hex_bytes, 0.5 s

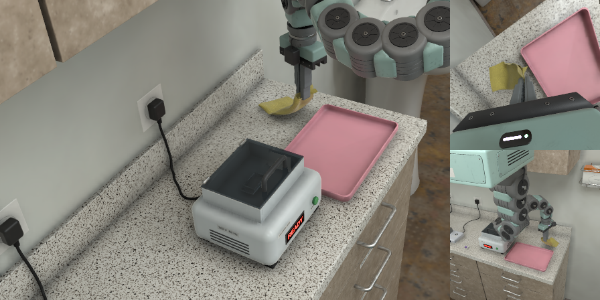R 117 841 1280, 0 100 0, 62 0 -78, 3. Base. Camera 928, -5 62 79, 100 9 0

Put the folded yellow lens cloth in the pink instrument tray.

800800800800800800F2570990B800
